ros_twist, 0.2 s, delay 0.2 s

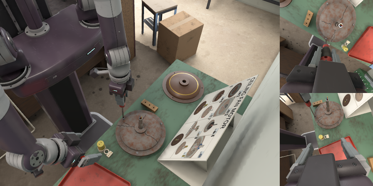R 369 -183 206, 4 58 -82, 100 -7 0, 94. L 328 37 204, 0 0 -100, 37 -93 0, 33. Base. Camera 676 -288 865, -38 47 -80, 78 63 0

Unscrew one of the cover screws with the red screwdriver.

right_twist: {linear: {x: 0.000, y: 0.000, z: 0.000}, angular: {x: 0.00, y: 0.00, z: 0.00}}
right_gripper: {position: 0.094}
left_twist: {linear: {x: 0.000, y: -0.002, z: 0.000}, angular: {x: -0.04, y: 0.00, z: -1.48}}
left_gripper: {position: 0.023}
cmd_vel: {linear: {x: 0.000, y: 0.000}, angular: {z: 0.00}}
